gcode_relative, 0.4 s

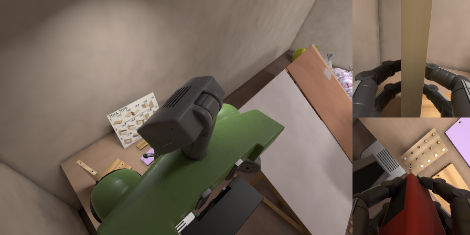R 283 -57 243, -1 -2 -100, 84 -55 1, 21, tips 19 -18 145, 18 19 145, -18 16 145, -18 -16 145. L 465 266 144, 94 35 0, 35 -93 6, 11, tips 18 14 146, 18 -13 146, -18 -13 146, -18 13 146. Base. Camera -104 188 1158, 51 -45 -74, -63 -77 3

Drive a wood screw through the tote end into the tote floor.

T1 G91 G1 X0.0 Y0.0 Z0.0 A0.0 B0.0 C0.0 S5.8
T2 G91 G1 X-0.5 Y-0.3 Z1.2 A-21.0 B-7.6 C1.4 S0.0
T2 M100 (middle) 0.0 -1.2 0.3
